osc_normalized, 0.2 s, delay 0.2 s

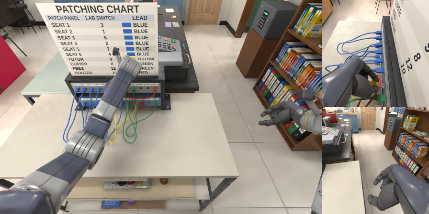R 458 -367 1061, 28 45 -85, 85 -53 0, 15, tips 15 26 124, 15 68 126, 6 43 74, -10 40 66, -21 39 60. L 685 203 997, 59 -7 -80, 29 -91 29, 0, tips 4 -37 124, 16 -56 126, 7 -46 63, -10 -44 56, -22 -42 51. Base. Head 0 47. Camera 113 -1 1493, 68 0 -73, 0 -100 0

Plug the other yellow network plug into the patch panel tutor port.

[0.000, 0.000, 0.000, 0.000, 0.000, 0.000, 0.68, 0.000, 0.000, 0.000, 0.000, 0.000, 0.000, 0.000, 0.000, 0.000, 0.000, 0.000, 0.000, 0.000, 0.000, 0.000, -0.003, 0.004, -0.002, -0.026, 0.009, 0.035, 1.00, 0.003, -0.028, -0.018, 0.004, 0.025, -0.019, 0.000, 0.000, 0.000, 0.000, 0.000, 0.000, 0.000, 0.000, 0.000, 0.000, 0.000, 0.000, 0.000, 0.000]
